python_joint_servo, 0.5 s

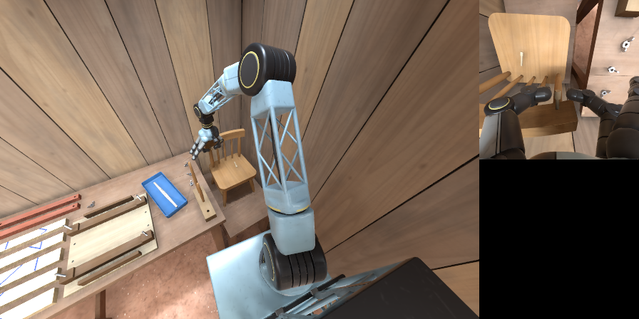R joints 12 39 25 95 -20 50 -76, 758 67 468, -1 -1 -100, -13 99 0, 24, tips 0 -25 158, 30 124 157, 0 22 160, -30 121 160. Torso joints 531. Camera 15 174 1162, 63 -25 -73, -37 -93 0
arm.servo_j([0.206, 0.686, 0.429, 1.665, -0.353, 0.880, -1.331])
arm.gripper.move(0.024)
arm.move_thumb(0.000, -0.025, 0.158)
arm.move_index(0.030, 0.124, 0.157)
arm.move_middle(0.000, 0.022, 0.160)
arm.move_ring(-0.030, 0.121, 0.160)
torso.move(0.531)

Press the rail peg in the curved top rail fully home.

arm.servo_j([0.168, 0.569, 0.378, 1.916, -0.439, 0.491, -1.204])
arm.move_thumb(0.000, -0.024, 0.158)
arm.move_ring(-0.030, 0.126, 0.156)
